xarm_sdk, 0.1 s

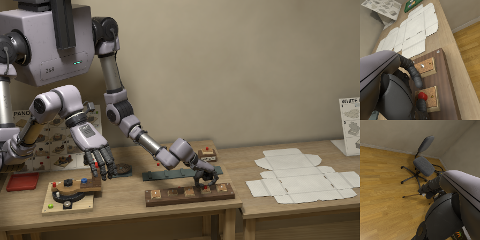R 488 -203 1243, 0 0 -100, 100 0 0, 96, tips 15 -12 123, 26 105 124, 5 106 125, -16 106 122, -40 102 103. L 436 376 885, 0 0 -100, -37 -93 0, 9, tips 15 -29 108, 22 -63 110, 5 -43 73, -11 -41 65, -27 -38 58. Base. Camera 1451 -933 1879, -61 69 -38, 76 65 -2
right.set_servo_cartesian([488.0, -203.2, 1242.6, 179.9, 0.0, 90.0])
right.set_gripper_position(850)
right.move_thumb(15.0, -12.0, 123.1)
right.move_index(25.9, 105.4, 124.4)
right.move_middle(5.0, 106.2, 125.3)
right.move_ring(-16.1, 106.2, 121.7)
right.move_little(-39.7, 102.0, 103.2)
left.set_servo_cartesian([436.0, 376.5, 884.7, 179.9, 0.1, -21.5])
left.set_gripper_position(78)
left.move_thumb(15.0, -29.4, 108.1)
left.move_index(22.3, -63.2, 109.6)
left.move_middle(5.0, -43.3, 72.6)
left.move_ring(-11.4, -40.7, 64.5)
left.move_little(-27.2, -38.2, 57.6)
base.move(0.0, 0.0, 0.0)

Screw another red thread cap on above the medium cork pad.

left.set_servo_cartesian([436.2, 376.8, 894.4, 179.9, 0.1, -21.2])
left.set_gripper_position(89)
left.move_thumb(15.1, -29.0, 108.2)
left.move_index(22.8, -63.5, 109.7)
left.move_middle(5.0, -43.6, 73.9)
left.move_ring(-11.5, -40.5, 65.7)
left.move_little(-27.4, -38.0, 58.8)
base.move(0.0, -0.1, 0.0)
